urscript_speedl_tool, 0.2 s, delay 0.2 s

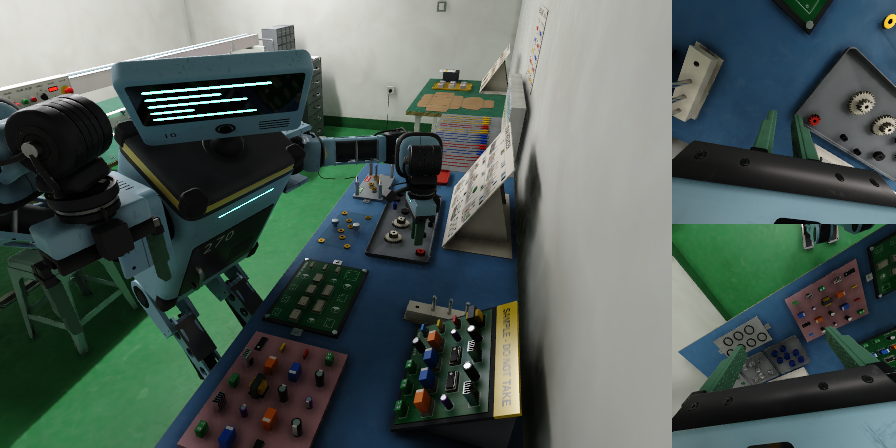R -280 337 406, 0 100 0, 58 0 81, 110. L 192 567 889, 0 100 0, -6 -1 100, 22. Base. Camera 682, -1 51 86, 100 2 0

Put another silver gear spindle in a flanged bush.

speedl(in_tool([0.000, 0.000, 0.000, 0.00, 0.00, 0.00]), a=5) # right
rq_move(0) # right
speedl(in_tool([-0.034, -0.240, 0.000, 0.02, -0.02, 0.47]), a=5) # left
rq_move(205) # left
set_base([0.000, 0.000, 0.00])
